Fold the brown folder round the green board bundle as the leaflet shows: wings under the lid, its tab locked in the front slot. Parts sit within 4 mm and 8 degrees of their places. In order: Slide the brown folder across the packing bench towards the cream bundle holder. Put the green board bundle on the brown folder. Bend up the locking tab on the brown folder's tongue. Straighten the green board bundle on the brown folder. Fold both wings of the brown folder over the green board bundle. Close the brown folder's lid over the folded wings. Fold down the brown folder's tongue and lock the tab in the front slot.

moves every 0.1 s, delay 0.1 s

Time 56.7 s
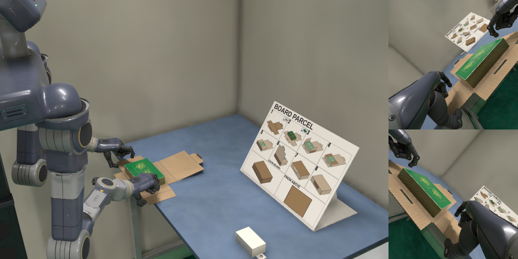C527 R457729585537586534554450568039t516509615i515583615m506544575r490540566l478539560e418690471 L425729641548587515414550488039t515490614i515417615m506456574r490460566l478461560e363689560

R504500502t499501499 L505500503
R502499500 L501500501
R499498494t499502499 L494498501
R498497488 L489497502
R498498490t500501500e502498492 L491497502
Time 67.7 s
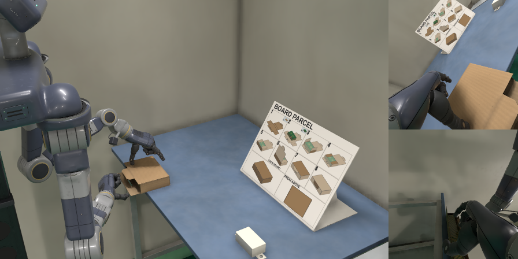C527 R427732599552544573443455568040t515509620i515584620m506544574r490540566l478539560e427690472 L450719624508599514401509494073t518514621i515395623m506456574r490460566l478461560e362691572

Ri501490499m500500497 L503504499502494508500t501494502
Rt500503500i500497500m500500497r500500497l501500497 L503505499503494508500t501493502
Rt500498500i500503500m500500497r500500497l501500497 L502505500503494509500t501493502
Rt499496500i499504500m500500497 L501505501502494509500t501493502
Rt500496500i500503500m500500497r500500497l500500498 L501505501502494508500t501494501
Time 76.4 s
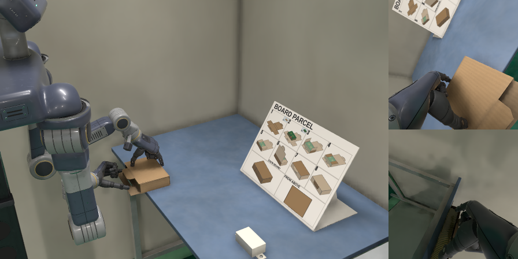C527 R428727606586534539459498591072t515488623i515606624m506544574r490540566l478539560e424692491 L449722623483596522403487481068t516508623i515395623m506456574r490460566l478461560e366692578

R504500493497482498500
R504500494497482498500
R505501495497483497500
R505501495497483497500
R503501495497486498500
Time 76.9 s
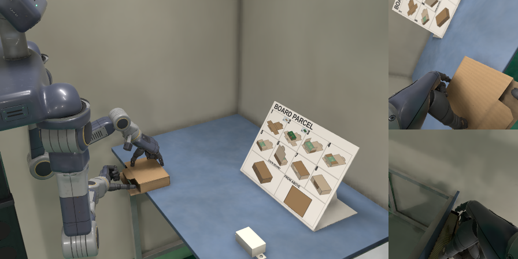C527 R430728603570534563432506573072t515488623i515606624m506544574r490540566l478539560e422691478 L449722623483596522403487481068t516508623i515395623m506456574r490460566l478461560e366692578

R502499497499491499500
R505498499
R508499499
R507500497500499500500
R504499495 Lt501500500
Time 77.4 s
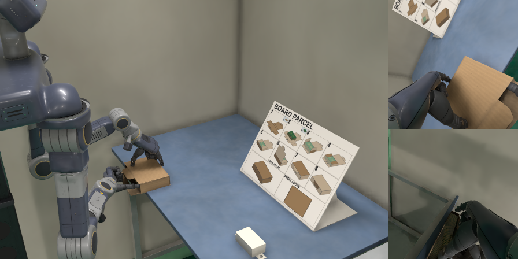C527 R433728602564534569426507566072t515488623i515606624m506544574r490540566l478539560e422691475 L449722623483596522403487481068t516508623i515395623m506456574r490460566l478461560e366692578

R502499494
R502500495
R501500497
hold
R498500501
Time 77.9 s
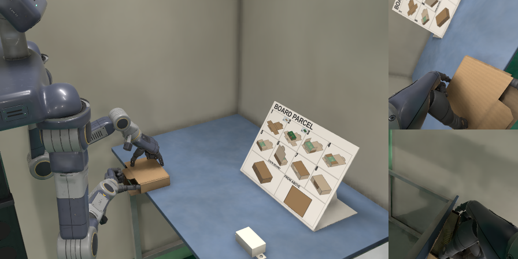C527 R433728601564534569425507566070t515489623i515606624m506544574r490540566l478539560e423691473 L449722623483596522403487481068t516508623i515395623m506456574r490460566l478461560e366692578

R496500504t501498499
R491499505
R488499504
R491500502t499500500
hold
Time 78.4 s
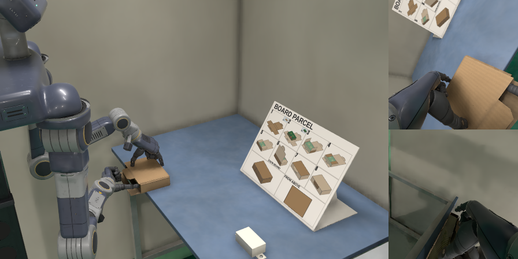C527 R430728603564534568426507566072t515487623i515606624m506544574r490540566l478539560e422691476 L449722623483596522403487481068t516508623i515395623m506456574r490460566l478461560e366692578

hold
R500499499
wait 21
Lt501500500
hold
hold
hold
hold
hold
hold
hold
hold
hold
hold
hold
hold
R493499497501504503500t500503501i500497501
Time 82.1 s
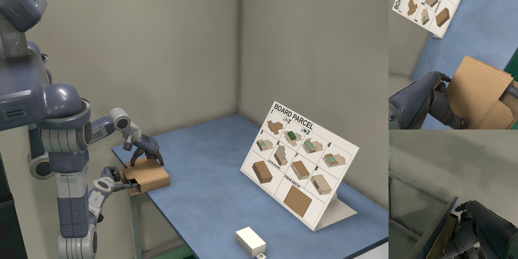C527 R430727603564534569425507566072t515488623i515606624m506544574r490540566l478539560e422691476 L449722623483596522403487481068t516508623i515395623m506456574r490460566l478461560e366692578

R487498495502507506500t500507502i500493502
R486496493504509510500t500509503i500491503l501500499
R487496493506510513500t500506501i500494501l501500500
R492498494507509514500t500504500i500496500e497499496
R497502495508507515500t500506499i500495499
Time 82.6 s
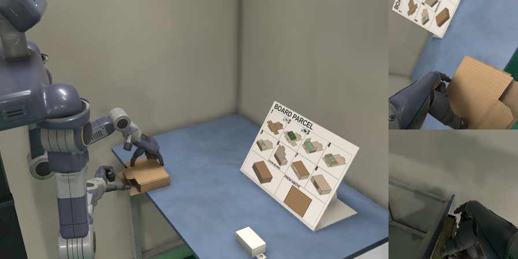C527 R424726600567540562436490576058t515497625i515596626m506544574r490540566l479539559e421691474 L449722623483596522403487481068t516508623i515395623m506456574r490460566l478461560e366692578

R502505495509505515500t500507498i500496499
R502506495510502514500i500496499
R506507497510499513500t501503497i500495495
R508508499510496511500t501505496i500494496
R505507500507496508500t500508501i500492501m500500499r500501499l500500499
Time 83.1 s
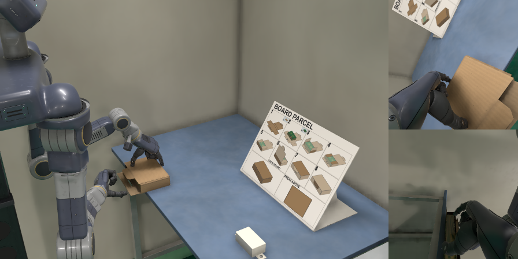C527 R426730599559545567445461574045t515505622i515587622m506544574r490540566l479539560e423690473 L449722623483596522403487481068t516509623i515395623m506456574r490460566l478461560e366692578

Rt500500499i500499497m500500501r500501500l500499500
Rt500501498i500501499m500500501
R500499499501500500500t500507497i500495499m500500499r500500499l500500499
Rt499500497i500502499m499500500r500500501l500501500
Rt500502500i500497499m500500499r499500500
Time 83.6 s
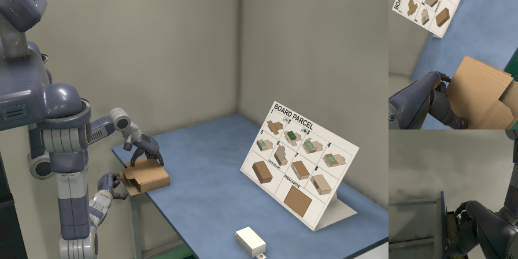C527 R426731599555544571445455571034t515513620i515581621m506544574r490540565l479539559e423690473 L449722623483596522403487481068t516509623i515395623m506456574r490460566l478461560e366692578

R499500500t501505500i501494499m500500497r500500497l500500498
Rt500496499i500503498m501500500r500500499l501500500
Rt499495498m500500502r500500501l500500501
R501499500500499500500t499494498
R503499501501496501500
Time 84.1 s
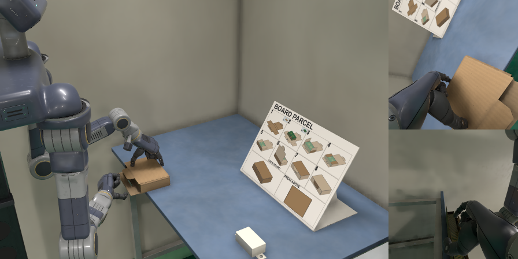C527 R426731599555544571445455570039t515509618i515585618m506544574r490540565l479539559e423690473 L449722623483596522403487481068t516509623i515395623m506456574r490460566l478461560e366692578

R505500500502494502500e511500500
R506500500502494503500t499500500e517500501
R506495502502496503500t501500500e514499502
R506487504502503502500t501500500e504499501 L498499499
R506482505500509500500
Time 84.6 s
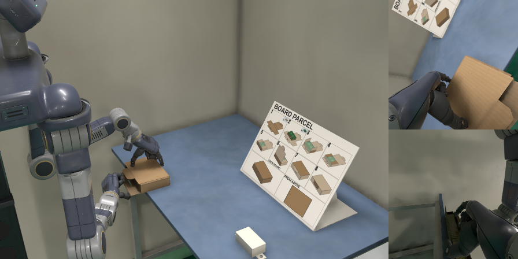C527 R429730600547544576442450565041t516508617i515586618m506544574r490540566l478539560e429690473 L449722623483596522403487481068t516509623i515395623m506456574r490460566l478461560e365692578

R507483507496510496500 L498500499
R506487508492508493500t497500500
R504492506491505492500
R502495504492502493500t496501500
R502497503492502493500 Li501500501
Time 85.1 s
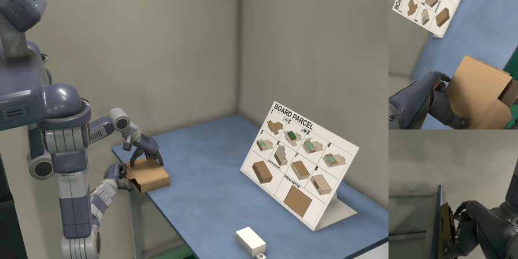C527 R433724603561547563449462577043t517507618i515586618m506544574r490541566l478539560e424691475 L448722623483596522403487481069t517508623i515394623m506456574r490460566l478461560e365692578

R502499503492500493500t495502499 L499500499500501500500
R501501501492497493500 Li501502501
R500502500491495493500 L499500499
R499502500491495493500t497501500 Lt499501501i501502501
R499503500491496492500 Lt498503501
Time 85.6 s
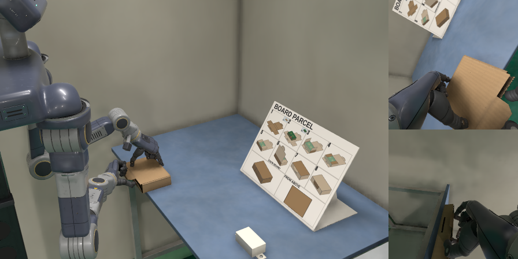C527 R434724604565549558443481580041t514509617i515586618m506544574r490541566l478539560e423691478 L448722623483596522403487481069t517509623i515393623m506456574r490460566l478461560e365692578

R499506500489498491500 Lt498503500i501503501
R499507501487501490500
R499506501489503492500i501499500
R499504500493504495500
R500502500497504497500t502499500i501499501
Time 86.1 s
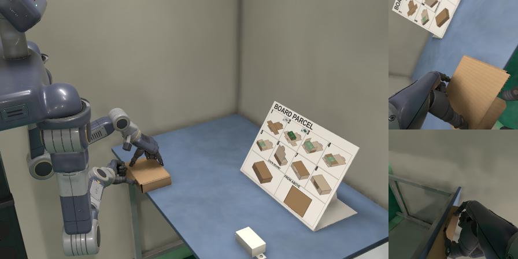C527 R434726604572550548443505582040t512509617i515586618m506544574r490541566l478539560e423692483 L448722623483596522403487481072t515512623i515394623m506456574r490460566l478461560e365692578

R501500501499504499500 Li501503501
R501499500501505501500t502499500 Li502504501
R501499500501505501500i500499500
R501499501501504500500t501500500 Li501505501
R502499501501504500500 Li501506502
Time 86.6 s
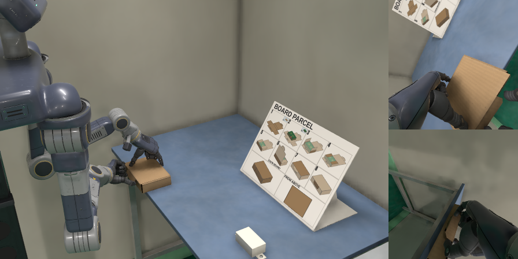C527 R434727605576550541450506586041t514508617i516586618m506544574r490541566l478539560e423692486 L448722623483596522403487481072t515512623i516394623m506456574r490460566l478461560e365692578

R502499500501504500500i499499500 Li501507503
R501499500500504500500 Li501509503
Li501511503
Li501511503
Li501511503
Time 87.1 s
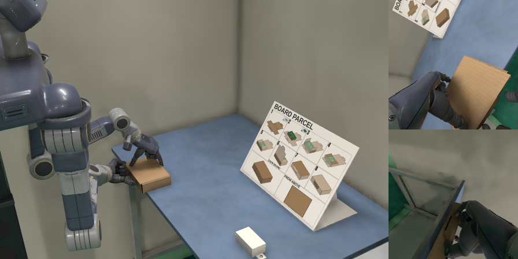C527 R435727605578550537454506589041t515508617i515585618m506544574r490541566l478539560e423692487 L449722624483596522403487481071t515512623i516397624m506456574r490460566l478461560e365692578

Li501511503
Ri499500500 Li501512503
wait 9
R503499499499499499500 L497501498
R504500499497498498500i499501500 L497502498
R504501499497501498500
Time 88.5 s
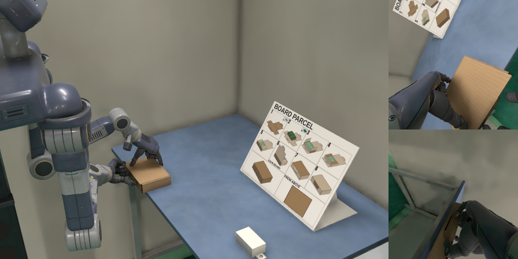C527 R435727605578550538453507588041t515508617i515586618m506544574r490541566l478539560e423692487 L449722623483596522403488481070t515512623i515398625m506456574r490460566l478461560e365692578

R504501499497503498500 L498503499
R504501500
Ri500498501
R503501500499501499500 L500500500
R503501499499500499500 L503498502
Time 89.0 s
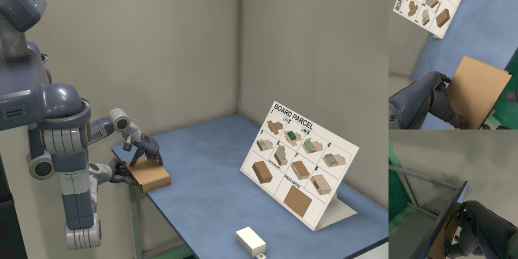C527 R435727605579550536453511588042t515508617i514586618m506544574r490541566l478539560e422692489 L449722624484596522403488481070t515512623i515398625m506456574r490460566l478461560e366692578

R502501498500500500500 L504498503
R499501497 L504498503
R492500493501499501500 L502498502i499504500
R486500490502497501500i501499500 Li499501500
R489500492502498501500 Li499499500
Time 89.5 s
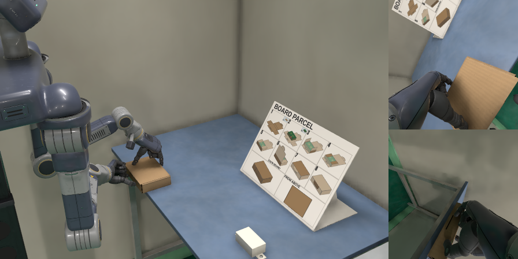C527 R433727603578550537452510587041t515508617i514585619m506544574r490541566l478539560e423692485 L451721625483596522403487482065t515512623i516407627m506456574r490460566l478461560e368692581

Li499493499
Ri500501500 L500499499i500490498
Li500491497
Li500494498
hold
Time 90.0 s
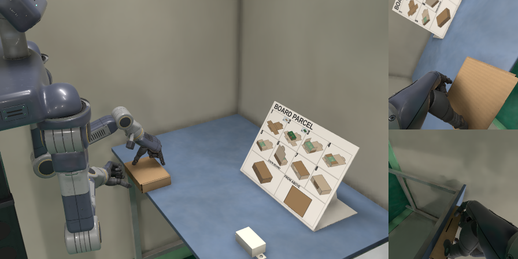C527 R431727602577550539451509587041t515508617i515586619m506544574r490541566l478539560e423692485 L451721625483596522403487482070t515512623i515399625m506456574r490460566l478461560e368692581

hold
hold
hold
hold
R491499495501500500500 L500490500
R483498488502500501500t500499501i500501501 L500479501t500499500i500501500
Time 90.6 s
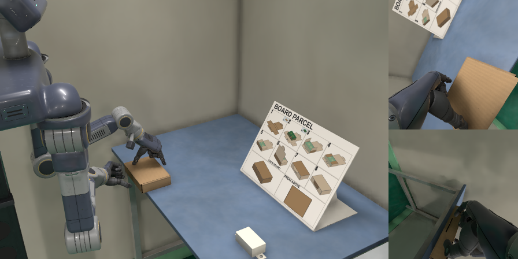C527 R430727601577550539451508587041t515508617i515586619m506544574r490541566l478539560e423692484 L451720625483596522403487482071t515512623i515395624m506456574r490460566l478461560e368692581

R481496479502501502500 L495471504499500497500
R483494472502502504500t500498504i500503505 L489468508499500493500t500497501i500501500
R492492468501505506500t502498505 L483472513499500490500i500499500
R502491468500507507500t500498504i500502504 L480479516499501488500t500497501i500499500
R506492475500507506500t498498503i500501502 L483487514499501490500
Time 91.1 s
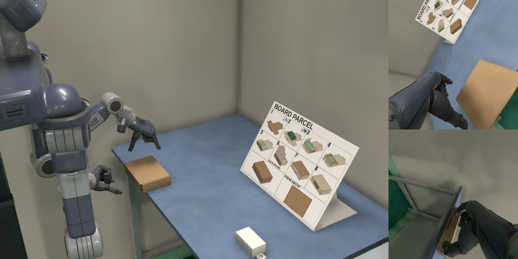C527 R424724587575556536456501590046t516505622i515590624m506544574r490541566l478539560e426690473 L445705631497598520402501483066t515509624i515400625m506456574r490460566l478461560e367692579

R507494483499505504500t499499502 L488492509499500493500i500499500
R505497491499503502500t501498501 L494496505
Rt501499500 L498499501500500499500
hold
hold
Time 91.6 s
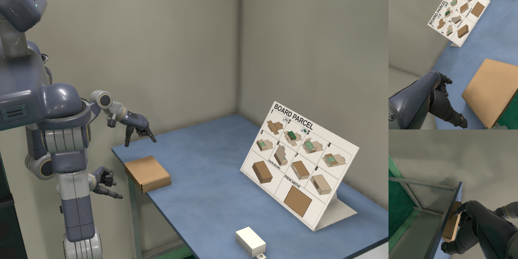C527 R426722582574559532461500592049t515503624i515591625m506544574r490541566l478539560e427689470 L443703634504598519402507483065t515508624i515400626m506456574r490460566l478461560e366692577

hold
hold
hold
hold
hold
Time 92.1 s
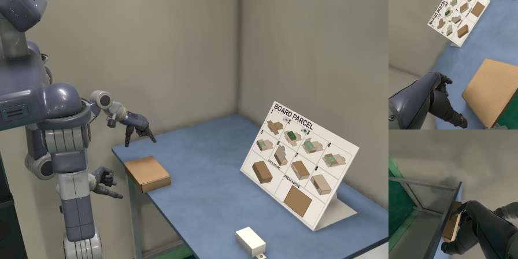C527 R426723582574559532461501592049t515503624i515591625m506544574r490541566l478539560e427689470 L443703634504598519402507483065t515508624i515400626m506456574r490460566l478461560e366692577

hold
hold
hold
hold
hold
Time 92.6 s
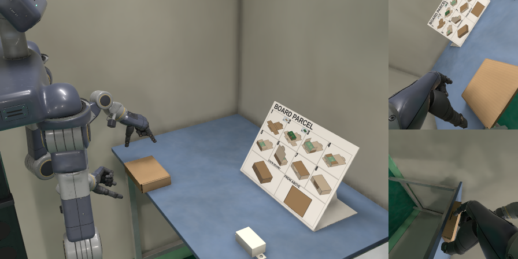C527 R426722582574559532461501592049t515503624i515591625m506544574r490541566l478539560e427690470 L443703634504598519402507483065t515508624i515400626m506456574r490460566l478461560e366692577

done
